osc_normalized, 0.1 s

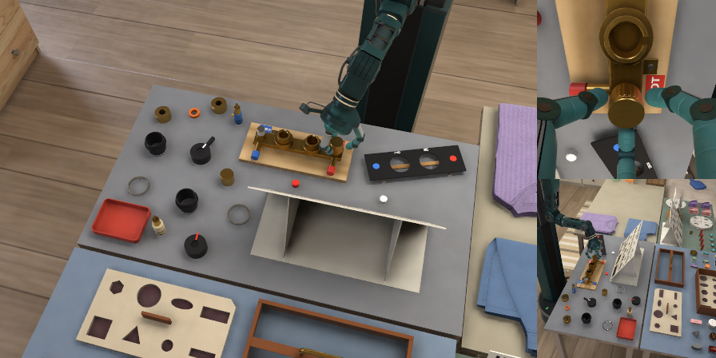R 342 -24 73, -1 0 -100, -94 33 1, 44, tips 0 -30 153, 27 15 152, -26 15 152. Base. Camera 1197 227 1321, -46 -25 -85, -43 90 -3

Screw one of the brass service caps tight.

[0.004, -0.001, 0.000, -0.001, -0.004, 0.000, 0.40, 0.000, 0.000, 0.000, 0.000, 0.000, 0.000, 0.000, 0.000, 0.000, 0.000, 0.000, 0.000]
